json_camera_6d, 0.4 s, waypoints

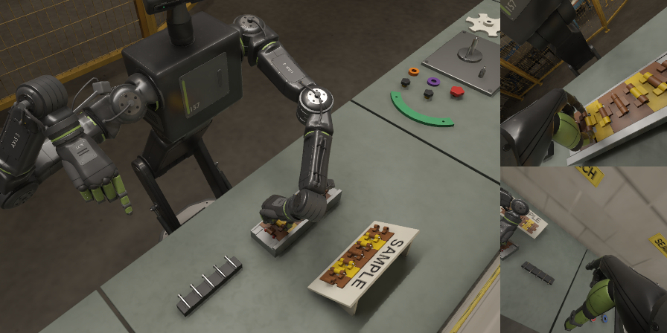R -275 54 847, 3 66 75, 70 53 -49, 72, tips 15 -12 123, 15 106 124, 6 44 75, -10 40 66, -21 39 60. L 82 158 1205, 2 66 75, 71 52 -48, 22, tips 15 -22 124, 16 -72 125, 7 -45 63, -10 -43 56, -22 -42 51. Base. Camera 1066, -3 -66 -75
{"right": {"position": [-0.275, 0.054, 0.847], "rotation": [0.718, -0.537, 0.443, 0.696, 0.528, -0.487], "gripper": 0.072, "thumb": [0.015, -0.012, 0.123], "index": [0.015, 0.106, 0.124], "middle": [0.006, 0.044, 0.075], "ring": [-0.010, 0.040, 0.066], "little": [-0.021, 0.039, 0.060]}, "left": {"position": [0.082, 0.158, 1.205], "rotation": [0.705, -0.545, 0.454, 0.709, 0.519, -0.477], "gripper": 0.022, "thumb": [0.015, -0.022, 0.124], "index": [0.016, -0.072, 0.125], "middle": [0.007, -0.045, 0.063], "ring": [-0.010, -0.043, 0.056], "little": [-0.022, -0.042, 0.051]}, "base": [0.000, 0.000, 0.000]}

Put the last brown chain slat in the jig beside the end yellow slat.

{"right": {"position": [-0.275, 0.054, 0.847], "rotation": [0.718, -0.537, 0.443, 0.696, 0.528, -0.487], "gripper": 0.072, "thumb": [0.015, -0.012, 0.123], "index": [0.016, 0.106, 0.124], "middle": [0.006, 0.044, 0.075], "ring": [-0.010, 0.041, 0.066], "little": [-0.021, 0.039, 0.060]}, "left": {"position": [0.084, 0.160, 1.210], "rotation": [0.703, -0.546, 0.455, 0.710, 0.518, -0.477], "gripper": 0.007, "thumb": [0.019, -0.036, 0.121], "index": [0.017, -0.057, 0.122], "middle": [0.007, -0.045, 0.063], "ring": [-0.010, -0.043, 0.056], "little": [-0.021, -0.042, 0.050]}, "base": [0.000, 0.000, 0.000]}
